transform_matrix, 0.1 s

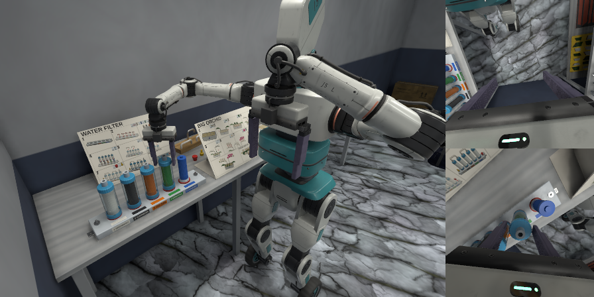R 465 -360 972, 0 0 -100, -72 69 0, 71. L 406 170 1186, 0 0 -100, 0 100 0, 128. Base. Camera 846 479 1516, -57 -67 -48, -75 66 -2
right matrix: -0.690 -0.724 -0.001 0.465 -0.724 0.690 0.002 -0.360 -0.001 0.002 -1.000 0.972; gripper: 0.071
left matrix: -1.000 0.000 0.000 0.406 0.000 1.000 -0.001 0.170 0.000 -0.001 -1.000 1.186; gripper: 0.128
base: 0.000 0.000 0.000

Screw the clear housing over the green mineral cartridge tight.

right matrix: -0.654 -0.757 -0.001 0.465 -0.757 0.654 0.002 -0.360 -0.001 0.002 -1.000 0.972
